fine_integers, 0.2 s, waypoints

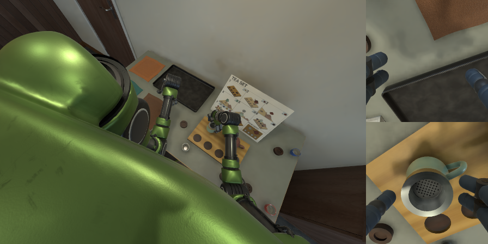R 474 81 102, 0 0 -100, -43 -90 0, 74, tips 0 -46 145, 12 45 147, -12 45 146. L 448 424 155, 0 -1 -100, 45 89 0, 92, tips 0 55 145, 12 -54 147, -12 -54 147. Base. Head 37 65. Camera 81 38 892, 33 25 -91, 61 -80 0
47427,8080,10153,-30653,6880,-57,7411,0,-4622,14549,1151,4514,14659,-1152,4483,14623,44821,42363,15506,7345,30523,-73,9169,0,5520,14548,1151,-5359,14679,-1151,-5360,14679,0,0,0,6511,11399

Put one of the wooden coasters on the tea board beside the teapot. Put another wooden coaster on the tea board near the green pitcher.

47440,8100,10682,-30650,6881,-58,7866,0,-4874,14550,1152,4762,14662,-1151,4741,14625,44820,42365,15507,7345,30525,-58,9227,0,5547,14545,1151,-5395,14676,-1151,-5396,14676,5,6,3,6511,11399
